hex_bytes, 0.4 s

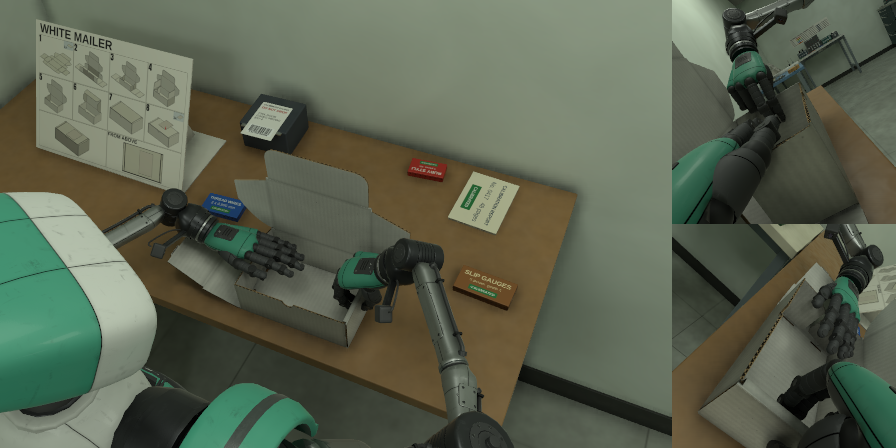R -18 1042 695, 3 100 8, -91 -1 41, 11, tips 15 37 122, 23 63 124, 7 63 124, -10 41 60, -21 40 54. L -212 1079 777, 39 87 -29, -84 47 27, 28, tips 51 -105 74, 27 -143 97, 4 -153 102, -17 -146 96, -40 -122 87. Base. Camera 1094, -4 76 65, 100 6 0

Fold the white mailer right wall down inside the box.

7F77EF7F1787803801FFF8008008008008008008008008008018137DF7FB8077EC800800800800800800B398008008008008008008008008008008008007FC7F67EF800800800
